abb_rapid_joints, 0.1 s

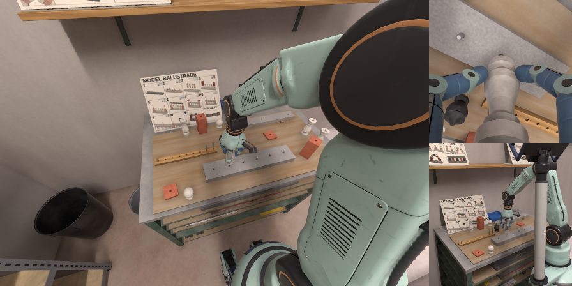R joints -5 9 118 -1 45 -86, 390 35 125, 0 0 -100, -2 100 0, 35, tips 0 -24 146, 23 13 146, -22 13 146. Torso joints 280. Base. Head -14 50. Camera 47 191 646, 62 -16 -77, -24 -97 0
MoveAbsJ [-4.9,9.2,118.2,-0.6,45.0,-85.8], vmax, fine, tool0;
g_MoveTo 34.8;
Set_thumb [0.0,-24.0,146.2];
Set_index [22.6,13.4,146.0];
Set_middle [-22.3,13.2,146.1];
Set_torso [280.0];
Set_base [0.0,0.0,0.0];
Set_head [-14.0,49.9];

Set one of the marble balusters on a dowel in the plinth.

MoveAbsJ [-4.9,10.4,118.9,-1.0,43.1,-85.5], vmax, fine, tool0;
g_MoveTo 20.0;
Set_thumb [0.0,-17.0,143.6];
Set_index [12.9,7.8,141.8];
Set_middle [-13.3,7.1,142.1];
Set_base [0.2,0.0,0.0];
Set_head [-14.0,50.0];
